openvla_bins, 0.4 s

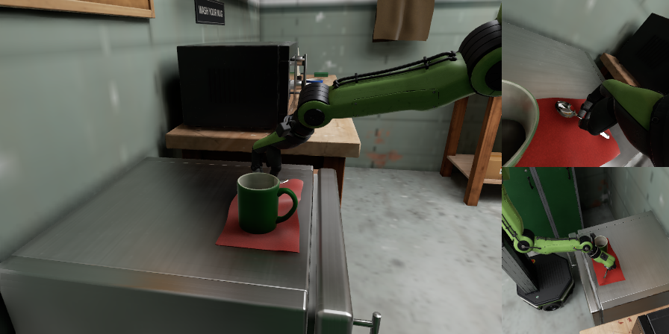R 34 35 766, -5 93 37, -64 -31 70, 2, tips 15 38 123, 23 55 125, 7 55 125, -10 42 58. Camera 354, -2 -93 -37

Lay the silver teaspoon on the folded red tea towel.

129 134 131 128 126 127 1 128 128 128 128 128 128 128 128 128 128 128 128
